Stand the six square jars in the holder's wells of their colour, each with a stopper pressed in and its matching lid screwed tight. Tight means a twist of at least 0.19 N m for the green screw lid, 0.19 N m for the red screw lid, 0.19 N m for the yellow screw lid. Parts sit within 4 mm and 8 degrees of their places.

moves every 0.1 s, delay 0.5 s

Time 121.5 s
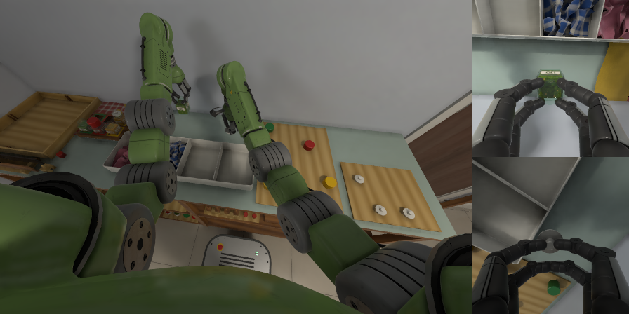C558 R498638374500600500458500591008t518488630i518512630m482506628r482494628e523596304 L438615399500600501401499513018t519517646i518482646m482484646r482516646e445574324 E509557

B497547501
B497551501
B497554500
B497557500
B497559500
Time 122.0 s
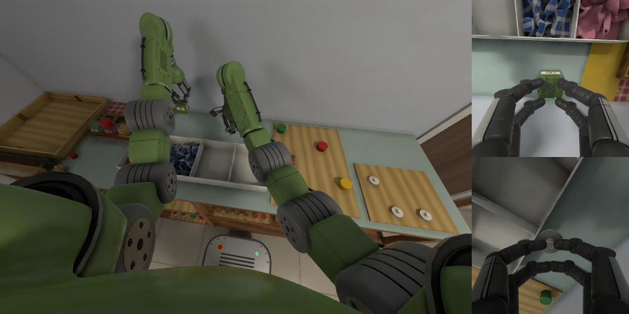C558 R498637374500600500458500591008t518488630i518512630m482506628r482494628e523596304 L439616399500600501401500513018t519517646i518482646m482484646r482516646e444574325 E509557

B497560500
Li501518492m501517493r501481492 B496561500
Li501518492m501517493r501481492 B496562501
Li501518492m501517493r501481492 B497562500
Lt499487495i501518493m501517494r501481493 B497561500
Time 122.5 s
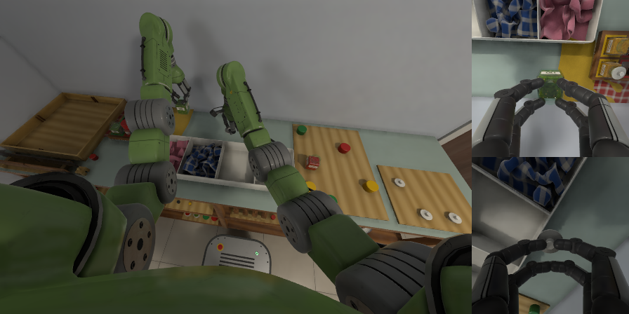C558 R498638374500600500458500591008t518488630i518512630m482506628r482494628e522596304 L439616399500600501401500513018t519517646i518482646m482484646r482516646e444574325 E509557

R501499499 Li501518493m501517494r501481493 B497560500
Li501518493m501517494r501481493 B497559501
Li501518493m501517493r501481492 B497557500
Li501519493m501518493r501482492 B497554500
Li501519493m501518493r501482492 B497550500
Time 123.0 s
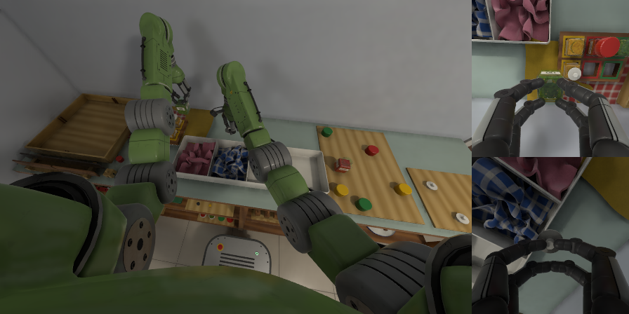C558 R498637374501600500458500591008t518488630i518512630m482506628r482494628e522596304 L439616399500600501401500513018t519517646i518483646m482484646r482516646e444574325 E509557

Li501519493m501518493r501482492 B497547501
Li501519492m501518493r501482492 B498544500
Li501519492m502518493r501482492 B498540500
Li502519492m502518493r502482492 B498535500
Li502519492m502518493r502482492 B498530500
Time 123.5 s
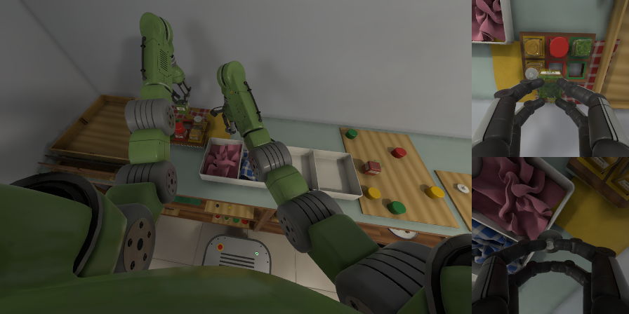C558 R499637374501600500458500591008t518488630i518512630m482506628r482494628e524595304 L439616399500600501401500513018t519517646i518482646m482484646r482516646e445574324 E509557

Li502519492m502518493r502482492 B499524500
Li502519492m502518493r502482492 B499519500
Li502519492m502518493r502482492 B499514500
Li502519492m502518493r502482492 B499508500
Li502519492m502518493r502482492
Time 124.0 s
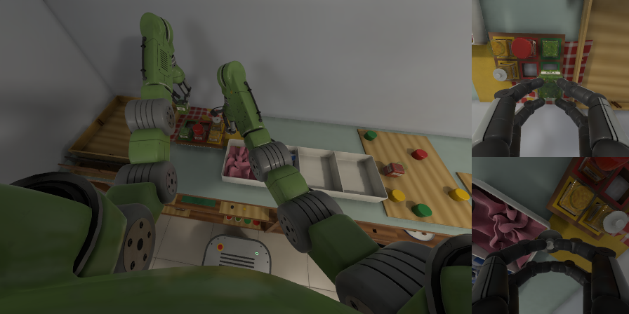C558 R499638374501600500458500591008t518488630i518512630m482506628r482494628e525595304 L440616399500600501401500513018t519517646i518482646m482484646r482516646e447574324 E509557

Li502519492m502518493r502482492
Li502519492m502518493r502482492
Li502519492m502518493r502482492
Li502519492m502518492r502482492
Li502519492m502518492r502482492
